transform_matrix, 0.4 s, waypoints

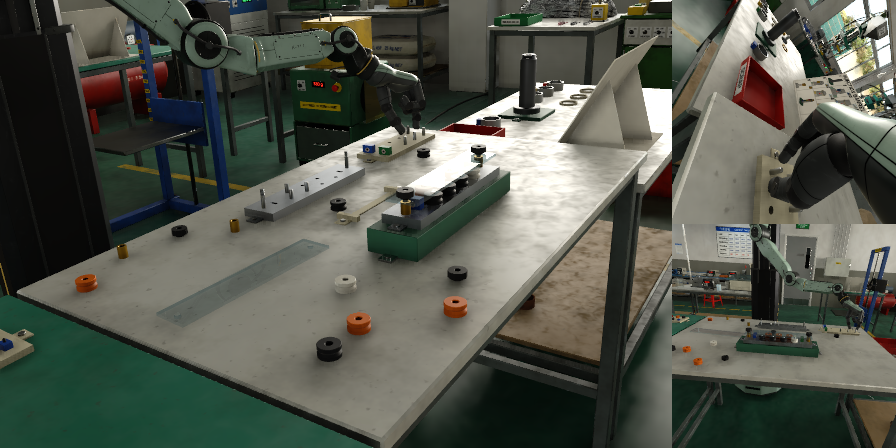R 398 710 34, 35 -2 -94, 34 93 11, 11, tips 19 35 149, 20 78 150, 8 52 89, -13 48 80. Base. Camera 1359 -638 435, -63 69 -37, 75 65 -6
matrix: -0.871 0.341 0.353 0.398 0.357 0.934 -0.022 0.710 -0.337 0.107 -0.935 0.034; gripper: 0.011; thumb: 0.019 0.035 0.149; index: 0.020 0.078 0.150; middle: 0.008 0.052 0.089; ring: -0.013 0.048 0.080
base: 0.000 0.000 0.000

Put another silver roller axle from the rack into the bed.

matrix: -0.871 0.340 0.353 0.398 0.357 0.934 -0.020 0.710 -0.337 0.109 -0.935 0.033; gripper: 0.005; thumb: 0.020 0.040 0.149; index: 0.021 0.072 0.150; ring: -0.013 0.049 0.079
base: -0.001 0.000 0.000
